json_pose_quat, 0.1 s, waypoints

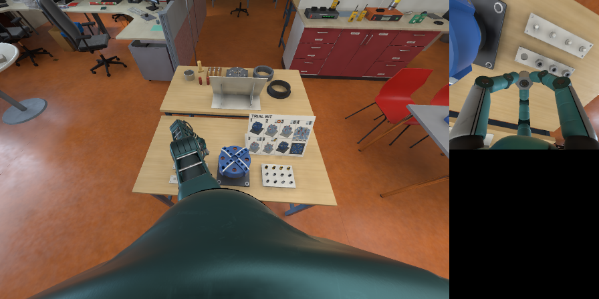R 557 100 181, 0 0 -100, 30 95 0, 23, tips 0 -19 152, 17 10 152, -17 10 152. Camera 99 -6 962, 52 -5 -85, -9 -100 0
{"arm": {"position": [0.557, 0.100, 0.181], "rotation": [0.000, 0.154, 0.988, -0.002], "gripper": 0.023, "thumb": [0.000, -0.019, 0.152], "index": [0.017, 0.010, 0.152], "middle": [-0.017, 0.010, 0.152]}}

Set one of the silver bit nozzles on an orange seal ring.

{"arm": {"position": [0.557, 0.100, 0.182], "gripper": 0.008, "thumb": [0.000, -0.006, 0.146], "index": [0.000, 0.000, 0.144], "middle": [-0.001, 0.001, 0.144]}}
